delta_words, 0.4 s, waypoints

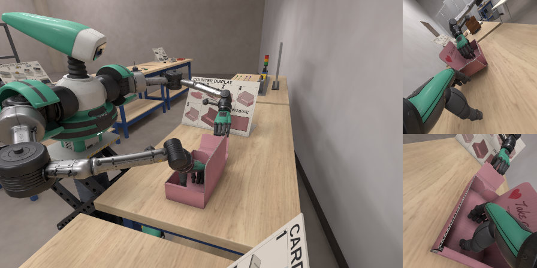R -43 480 590, 1 100 0, 40 -1 91, 58, tips 15 10 124, 21 83 126, 4 83 125, -13 84 122, -28 85 109. L 74 443 876, -5 97 -25, 22 25 94, 83, tips 15 2 124, 21 -94 127, 4 -96 125, -13 -96 121, -28 -97 106. Base. Camera 497, 0 43 90, 100 1 0

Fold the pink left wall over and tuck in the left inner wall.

R left 1 down 14 near 2 tipaway 0 open 1t500501500i500500500m501501501r500500500 L left 4 up 14 near 27 cw 4 close 14t500492500i500507498m500509500r500507500l500506502 B500500500
